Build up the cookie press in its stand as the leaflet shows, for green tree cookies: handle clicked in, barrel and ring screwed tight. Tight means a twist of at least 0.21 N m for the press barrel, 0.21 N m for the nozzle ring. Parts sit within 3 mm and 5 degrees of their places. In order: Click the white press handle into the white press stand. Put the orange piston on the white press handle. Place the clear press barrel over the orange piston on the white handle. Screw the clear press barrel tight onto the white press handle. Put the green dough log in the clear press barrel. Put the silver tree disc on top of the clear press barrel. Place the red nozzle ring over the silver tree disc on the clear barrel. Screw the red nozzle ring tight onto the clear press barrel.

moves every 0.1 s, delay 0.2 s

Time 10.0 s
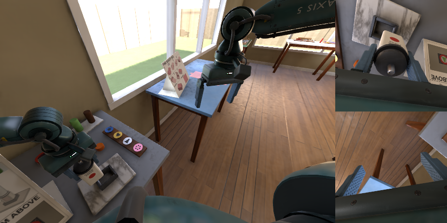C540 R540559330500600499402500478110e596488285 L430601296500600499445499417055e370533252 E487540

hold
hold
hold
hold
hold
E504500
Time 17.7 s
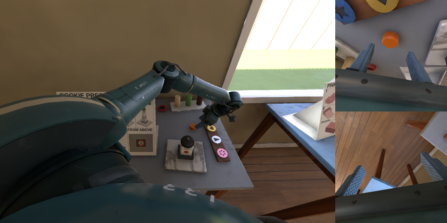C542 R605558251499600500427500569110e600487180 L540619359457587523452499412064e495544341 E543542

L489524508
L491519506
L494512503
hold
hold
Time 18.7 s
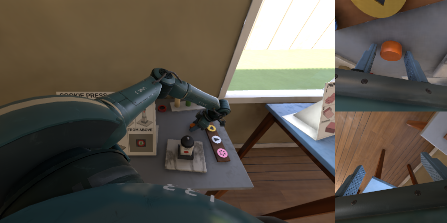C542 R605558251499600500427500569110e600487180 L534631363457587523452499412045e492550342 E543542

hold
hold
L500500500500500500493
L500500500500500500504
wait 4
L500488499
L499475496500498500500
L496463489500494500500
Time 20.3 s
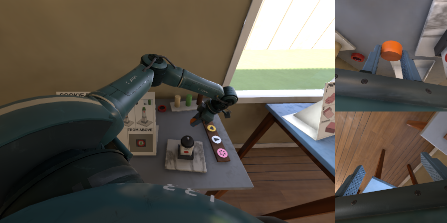C542 R605559251499600500427500568110e600487180 L529608350454587515469500405038e485537346 E543542

L484470457499485501500e490475500
L484471456500485501500e492473498
L484474456500486501500e492476498
L485480457499488500500e494484498
L489495469499492500500
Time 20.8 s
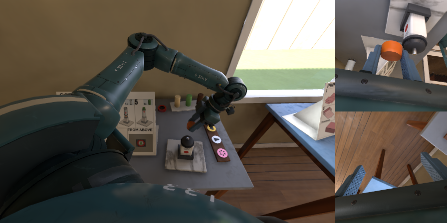C542 R605558251499600500427500569110e600487180 L521592328451587503494500400038e479523345 E543542

L494510485
L497512494
hold
hold
hold
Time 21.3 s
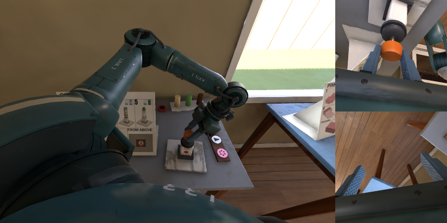C542 R605558251499600500427500569110e600487180 L517593319451587499501499400038e479523346 E543542

L500501501
L499503501
L499506501
L499509500
L500509499
L500508499
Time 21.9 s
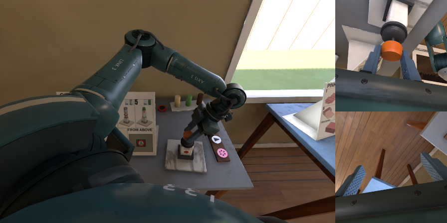C542 R605558251499600500427500569110e600487180 L517596319451587499501499400038e479525346 E543542

L499509500
L499507500
L500504500
hold
hold
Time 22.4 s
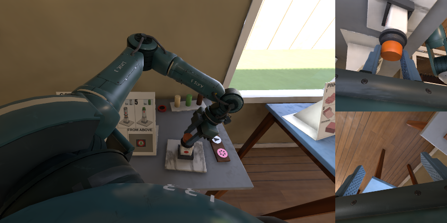C542 R605559251499600500427500569110e600487180 L517599319451587499501499400038e479526346 E543542

hold
L500500500
hold
hold
hold
L500500500500500500514
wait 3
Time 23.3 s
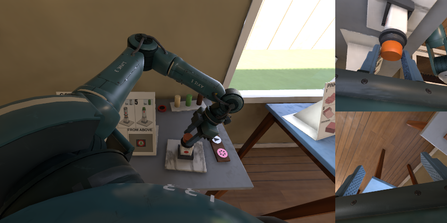C542 R605558251499600500427500569110e600487180 L517599319451587499501499400052e480526346 E543542

L500496500
L499486501
L497476506500499500526
L494470519500499499500
L490473533500499498500
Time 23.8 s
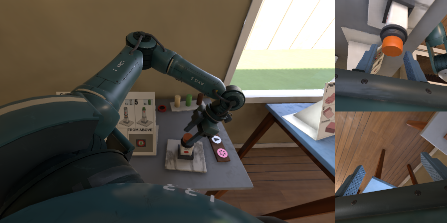C542 R605558251499600500427500569110e600487180 L517593320451587498502499400058e477524346 E543542

L488485544500498497500
L486498548500498496500
L484504551501497495500
L482506552501497494500e470504501
L481505552501497494500
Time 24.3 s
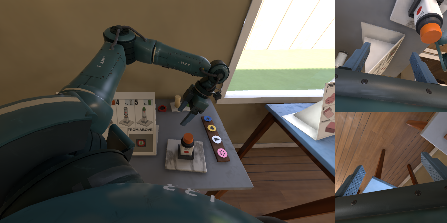C542 R605558251499600500427500569110e600487180 L509587346458591496507499400078e461523348 E543542

L480503551501497494500
L476501550501497494500
L471497547501498494500
L466493541501498494500
L461491536502497494500
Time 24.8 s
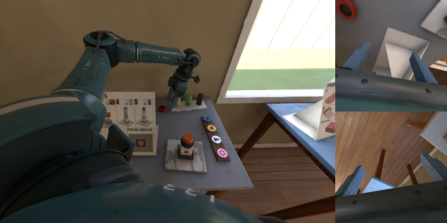C542 R605558251499600500427500569110e600487180 L498588370468595495511498401078e447526347 E543542

L456493529502497494500e464503490
L452496524501497495500e464504488
L451499520501497495500
L449501517501497494500
L449502515502497494500
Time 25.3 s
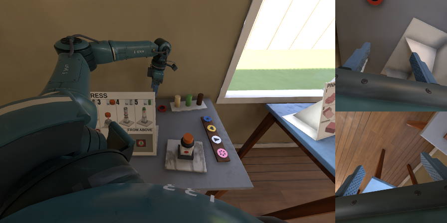C542 R605559251499600500427500569110e600487180 L473585386479598495517499401078e427529342 E543542

L448502514502497495500
L447503513501497495500
L446504512501497495500
L447505511502497494500
L448507511502497494500
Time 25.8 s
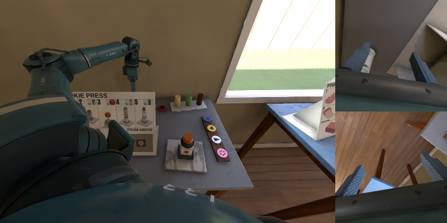C542 R605558251499600500427500569110e600487180 L445587393490599497522499402078e411536332 E543542

L446508511502497495500
L446509511501497496500
L448510510501497497500
L456512509501498498500
L470516507
